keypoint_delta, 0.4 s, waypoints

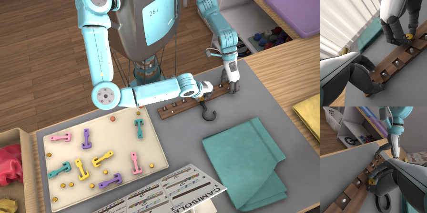R 146 850 520, 0 100 -1, 87 1 50, 15, tips 14 31 124, 25 60 125, 5 62 125. L 273 864 591, 0 100 0, -38 0 93, 50, tips 16 -15 124, 20 -79 125, 5 -79 126. Base. Camera 880, -4 87 49, 100 5 0

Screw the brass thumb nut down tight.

R501500500509500526489500478t503525491i497487495m500488495 L500500500506500487496500514t501465491i500524495m499512497 B500500500
